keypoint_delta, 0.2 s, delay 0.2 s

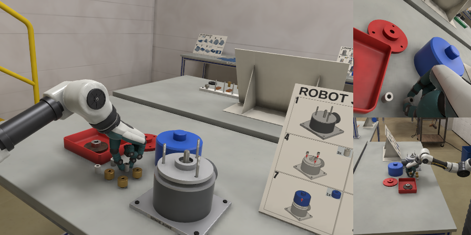R -103 368 652, 0 100 0, 79 0 62, 2, tips 15 35 124, 16 59 125, 7 44 65, -10 41 57, -22 41 52. Base. Camera 387, 3 33 94, 100 -8 0

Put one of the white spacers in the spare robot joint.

R501491500503500503496500498t501504500i501496499m500501500r500501501l500500500 B500500500
